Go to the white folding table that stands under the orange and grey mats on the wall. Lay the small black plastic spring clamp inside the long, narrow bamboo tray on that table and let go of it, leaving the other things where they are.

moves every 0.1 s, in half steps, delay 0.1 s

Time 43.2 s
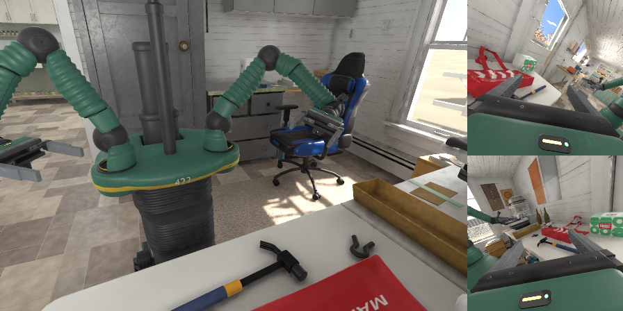C525 R404561376598507480480501402110e370500436 L558558422446507416418473551110e537512505

hold
hold
hold
hold
hold
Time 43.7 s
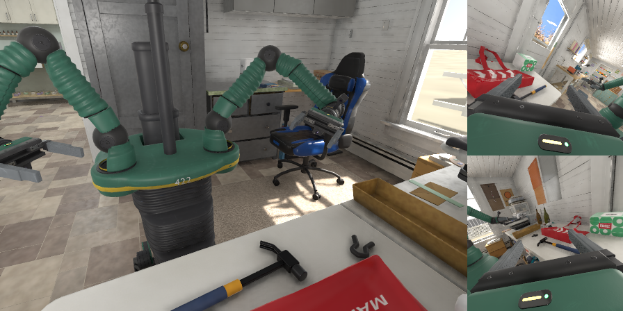C525 R404561376598507480480501402110e370500436 L558558422446507416418473551110e537513505

L514510492502500497500
L527518481507500492495
L544532467511498488500
L556544458514496483492
L567558455517496478500
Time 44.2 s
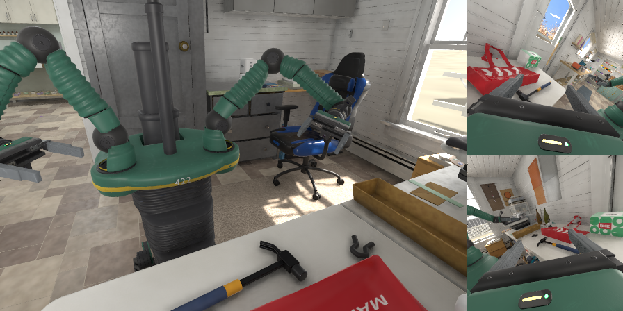C525 R404561376598507480480501402110e370500436 L566564415447518417416476548097e542516501

L571566455518496476492
L571572455521496475500
L568578456521494475493
L565582458519494474500
L562584459518494476496
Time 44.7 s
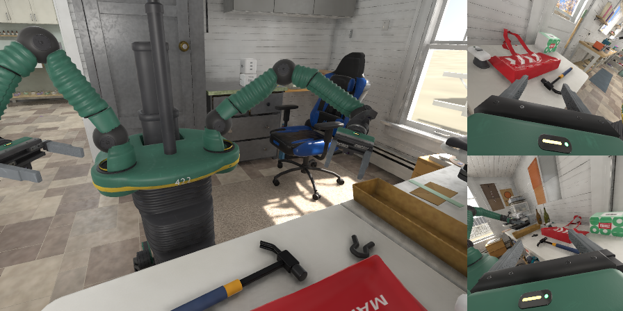C525 R404561376598507480480501402110e370500436 L583583403456542421411487543082e551526491

L556586460518494476500
L550590459518494476500
L540592458517496478500
L529592457516496479500
L517582461511496485500
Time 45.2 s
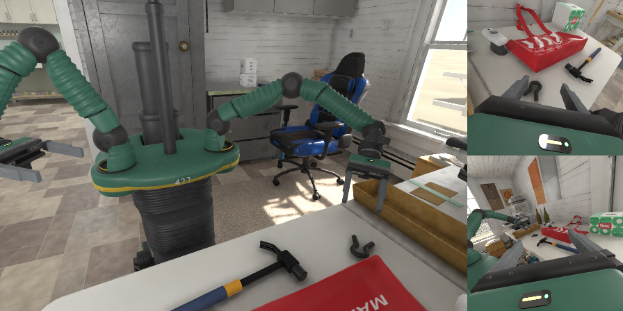C525 R404561376598507480480501402110e370500436 L594606392467562428408497539078e556535478

L506564469506496490500
L501542482503498495500
L500524491
hold
hold
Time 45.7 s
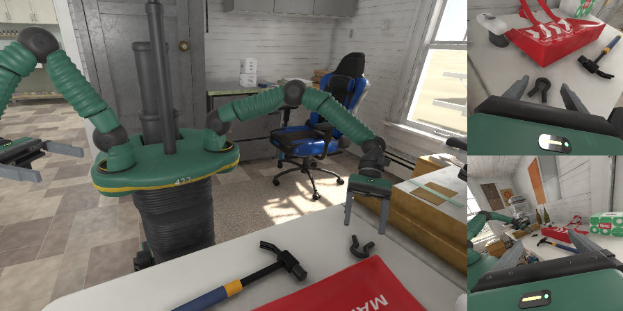C525 R404561376598507480480501402110e370500436 L594616387471565430408500538078e557539474

hold
L502502501
L502502501
L503504502
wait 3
L498512495
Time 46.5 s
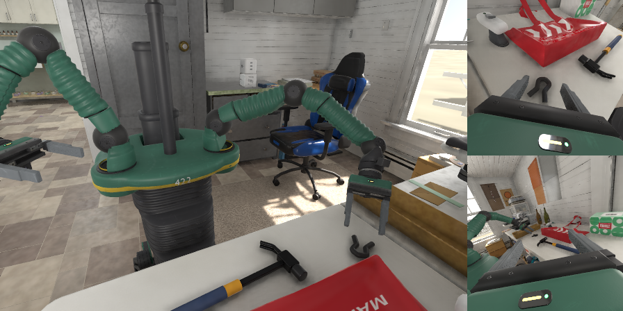C525 R404561376598507480480501402110e370500436 L595616387471565430408500538078e558539474

L494524485
L490538474
L488544468
L490542474
L492534482
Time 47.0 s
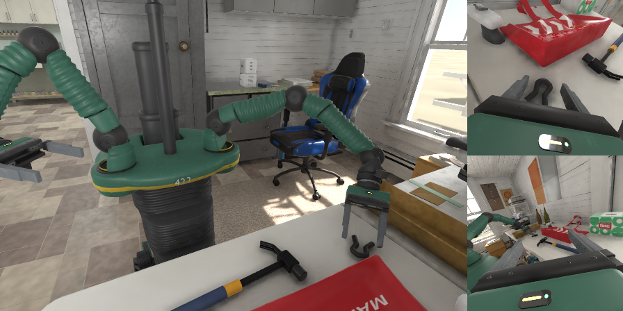C525 R404561375598507480480501402110e370500436 L592625381471565430408500538078e559544470

L496524486500500500500
L497520489
hold
hold
L502502501
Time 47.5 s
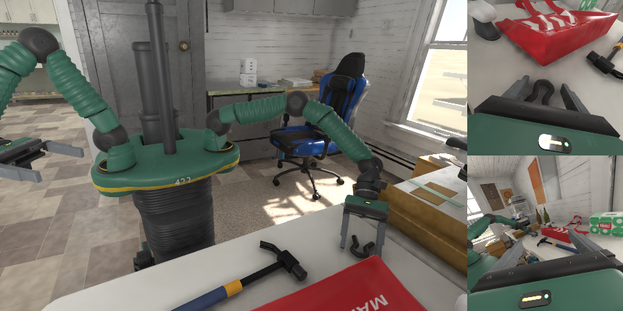C525 R404561376598507480480501402110e370500436 L591629378471565430408500538078e559547468

L502502501500500500469
hold
hold
hold
hold
hold
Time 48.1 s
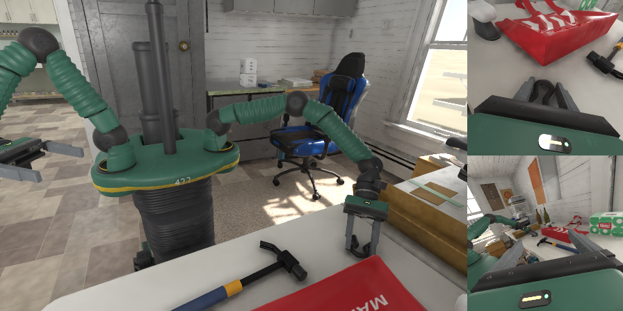C525 R404561376598507480480501402110e370500436 L591629378471565430408500538051e559547468

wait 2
L505482503
L509462505499498502500
L524436514499490502500
L542424523500482500500
L559424533498474499500
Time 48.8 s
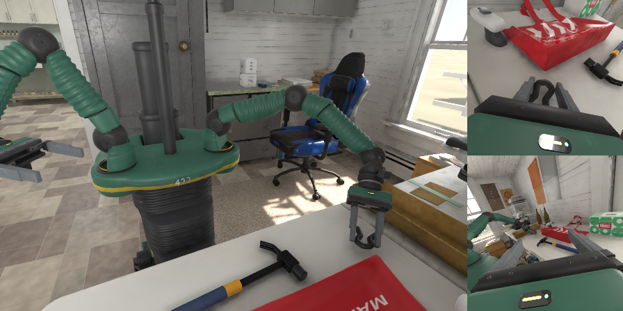C525 R404561376598507480480501402110e370500436 L596617381476565428405500532051e557539471

L571438537497466501500
L578454541497462501500
L580466542498460499500e482458531
L581474543498460499500
L581480543500460500500
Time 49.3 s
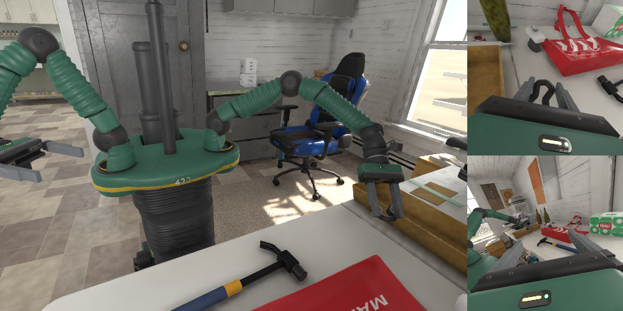C525 R404561376598507480480501402110e370500436 L612606390498564423400500502051e554532478

L582488546500460500500
L584494547498460499500
L589498550498460499500
L592502553498462499500
L585510550498468499500
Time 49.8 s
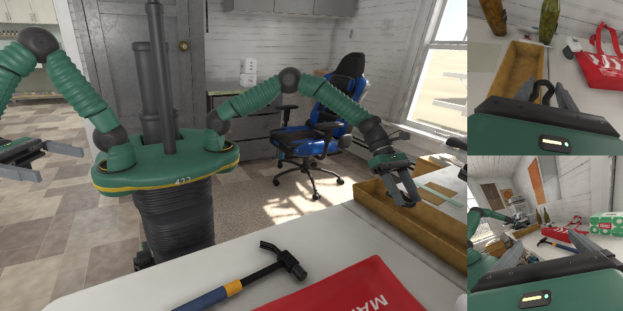C525 R404561376598507480480501402110e370500436 L634603402525564427405500467051e553529482

L572514543498474499500
L549512527498484499500
L526508515
L510504506
hold
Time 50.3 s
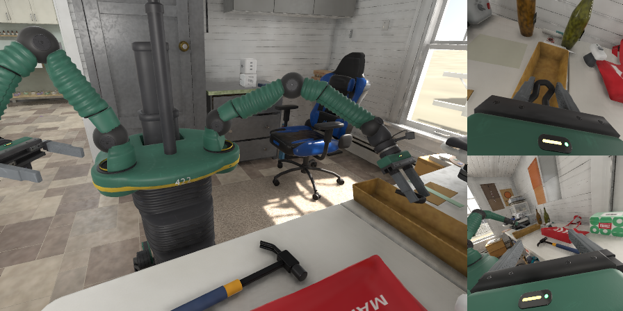C525 R404561376598507480480501402110e370500436 L647605410536563431412499453051e556534482

hold
L505518498
L510538494
L513562489501500498500
L515574485
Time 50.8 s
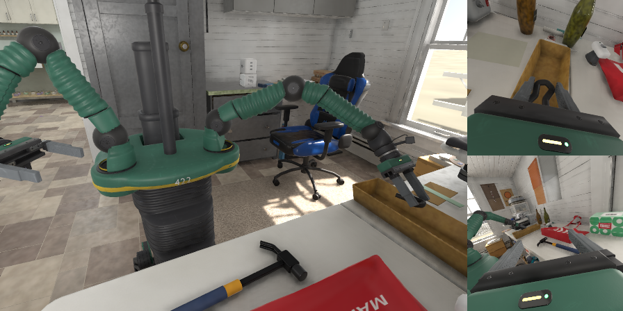C525 R404561376598507480480501402110e370500436 L648612409536563431412500453051e559539481

L512574486
L510566490
L507550495500500500500
L506532497
L503516499
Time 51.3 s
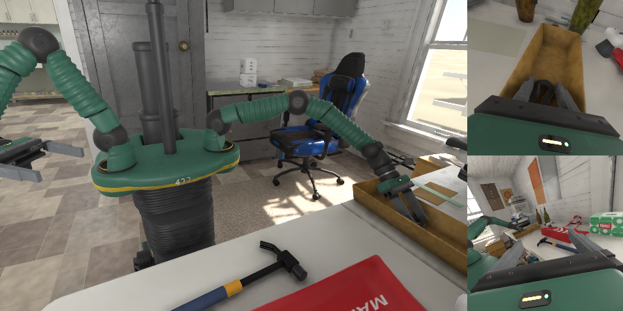C525 R404561376598507480480501402110e370500436 L650627406536563431412500453051e562550479

hold
hold
hold
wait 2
L504502500500500500516
hold
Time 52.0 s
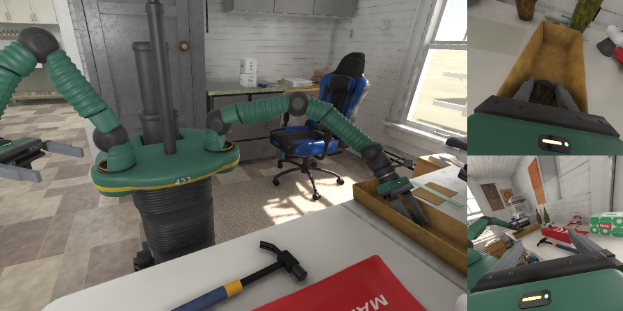C525 R404561376598507480480501402110e370500436 L650627406537563432412501453058e563550479

hold
hold
L503494504
L502478505
L500454509
L498432512
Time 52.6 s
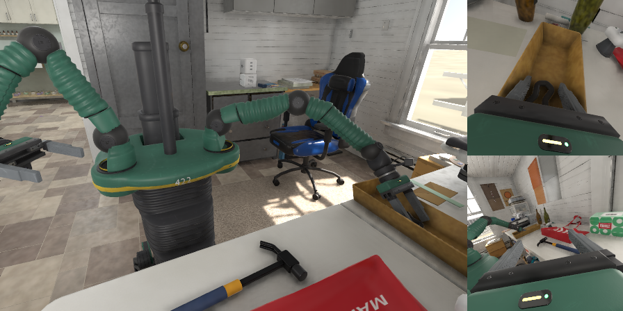C525 R404561376598507480480501402110e370500436 L650624406537563432412501453067e561546480

L496414516
L494406519
L491402525499500502514
L487404532
L483410539500500500532
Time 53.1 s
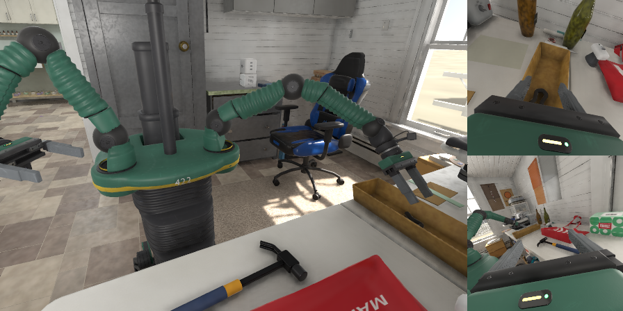C525 R404561376598507480480501402110e370500436 L647600411537563431412500453078e554530482

L480420544
L481436542501502503515
L485458535501502503500
L493478526
hold
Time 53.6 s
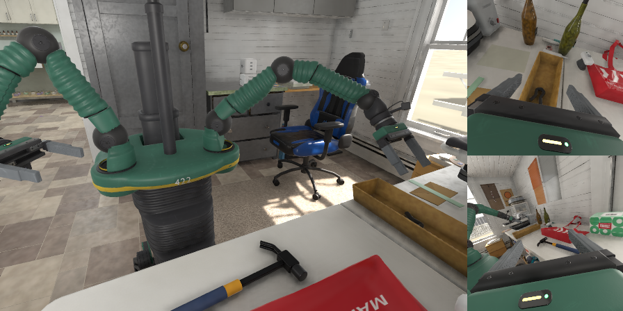C525 R404561376598507480480501402110e370500436 L642583420537563432412500453110e547520486

hold
hold
hold
hold
hold
